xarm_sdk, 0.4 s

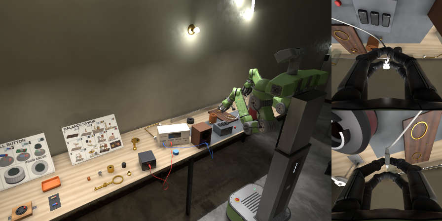R 604 -332 270, 25 -7 -97, 26 97 0, 3, tips 18 -8 146, 18 11 146, -18 5 145, -18 -5 145. L 485 124 252, 53 0 -85, 0 100 0, 0, tips 19 3 147, 18 -5 147, -18 -14 146, -18 13 146. Base. Camera -671 1397 1085, 77 -45 -45, -51 -86 -1
right.set_servo_cartesian([603.8, -331.9, 270.0, -179.9, 15.0, 164.8])
right.set_gripper_position(23)
right.move_thumb(18.4, -8.1, 146.4)
right.move_index(18.4, 11.4, 146.3)
right.move_middle(-18.4, 4.9, 145.0)
right.move_ring(-18.4, -4.8, 145.0)
left.set_servo_cartesian([484.7, 123.5, 252.4, 180.0, 32.2, 179.9])
left.set_gripper_position(0)
left.move_thumb(19.0, 3.1, 147.0)
left.move_index(18.4, -4.7, 146.6)
left.move_middle(-18.4, -14.2, 145.6)
left.move_ring(-18.4, 13.3, 145.8)
base.move(0.0, 0.0, 0.0)

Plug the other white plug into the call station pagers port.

right.set_servo_cartesian([605.1, -332.4, 269.0, -180.0, 14.7, 164.8])
right.set_gripper_position(0)
right.move_thumb(18.4, 15.0, 133.6)
right.move_index(18.4, -22.0, 126.5)
right.move_middle(-18.4, -23.3, 126.6)
right.move_ring(-18.4, 23.4, 126.6)
left.set_servo_cartesian([486.0, 123.0, 252.1, 180.0, 32.2, 179.9])
left.move_thumb(18.7, -21.3, 131.9)
left.move_index(18.4, 28.7, 123.9)
left.move_middle(-18.4, 17.6, 128.1)
left.move_ring(-18.4, -18.5, 128.2)
base.move(-0.2, 0.1, 0.0)
